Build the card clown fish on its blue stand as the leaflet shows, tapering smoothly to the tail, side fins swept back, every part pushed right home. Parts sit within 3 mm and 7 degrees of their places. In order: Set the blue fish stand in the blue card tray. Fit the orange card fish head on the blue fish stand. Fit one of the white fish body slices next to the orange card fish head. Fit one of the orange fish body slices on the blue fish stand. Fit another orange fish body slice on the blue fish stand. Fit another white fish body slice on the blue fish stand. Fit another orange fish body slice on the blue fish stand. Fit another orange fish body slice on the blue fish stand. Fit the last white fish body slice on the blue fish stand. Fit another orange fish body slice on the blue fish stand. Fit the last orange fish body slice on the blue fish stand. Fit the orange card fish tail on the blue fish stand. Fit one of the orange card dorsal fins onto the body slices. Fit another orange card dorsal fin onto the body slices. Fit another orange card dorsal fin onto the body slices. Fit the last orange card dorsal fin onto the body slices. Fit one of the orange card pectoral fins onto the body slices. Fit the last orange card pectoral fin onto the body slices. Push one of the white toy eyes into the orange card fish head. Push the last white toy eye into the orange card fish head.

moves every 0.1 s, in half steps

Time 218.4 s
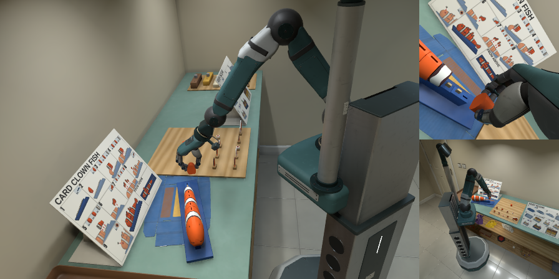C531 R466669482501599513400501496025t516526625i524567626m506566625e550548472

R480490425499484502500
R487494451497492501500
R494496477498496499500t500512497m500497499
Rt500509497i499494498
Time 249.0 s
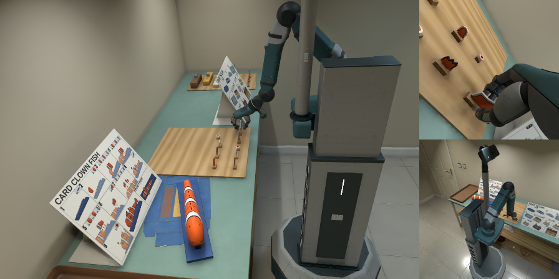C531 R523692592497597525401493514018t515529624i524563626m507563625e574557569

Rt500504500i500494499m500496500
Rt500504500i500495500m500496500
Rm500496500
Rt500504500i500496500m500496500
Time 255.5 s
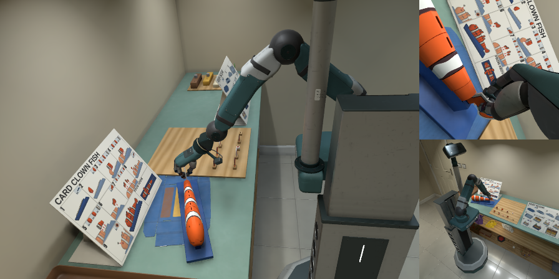C531 R461679484486595527403492478000t515540624i524553625m507553626e551562472

R500512500
R500510500
R502510501
R502512501
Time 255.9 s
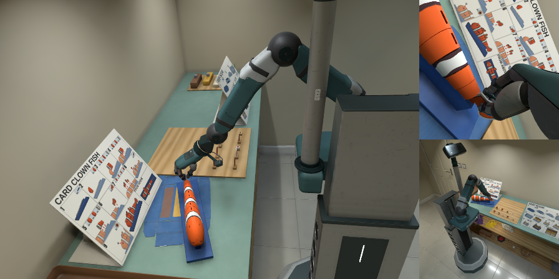C531 R461681484486595527403492478000t515540624i524553625m507553625e550563473

R502512501
R499510502
hold
R502502501
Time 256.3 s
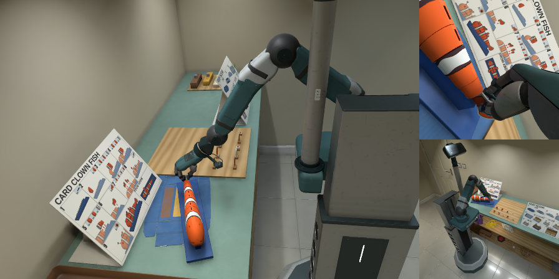C531 R461683484486595528403492478000t515540624i524553625m507553625e549564473

hold
hold
R500502500t501507498i499497499m499496498
Rt500501500i500499500m500499500
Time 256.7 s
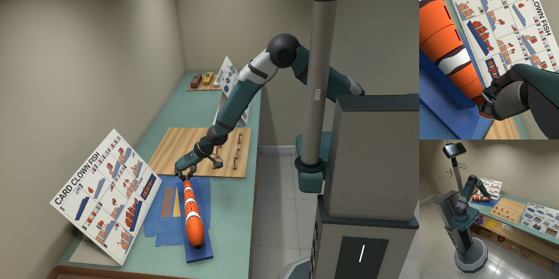C531 R461683484486595528403492478000t515539624i524553625m507553625e549564473

Rt500498500i500502500m500502500
Rt500497500i500504500m500504500
R500500500t500493500i500508500m500510500
Rt500480500i500520500m500516499
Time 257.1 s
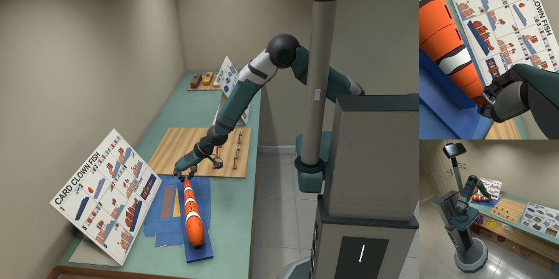C531 R461683484486595528403492478011t515533624i524560625m507560625e549564473

Rt500472500i500524500m500527500
Rt500478500
Ri500513500m500514500
hold
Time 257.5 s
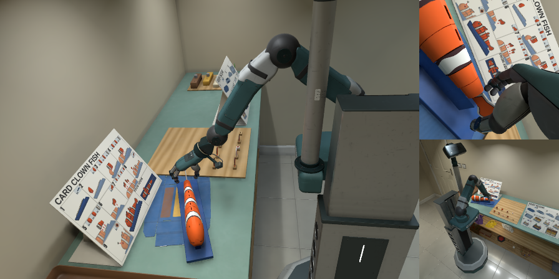C531 R461683484486595528403492478060t515509625i524583626m507584625e549564473

hold
hold
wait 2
R500492500
R500470500
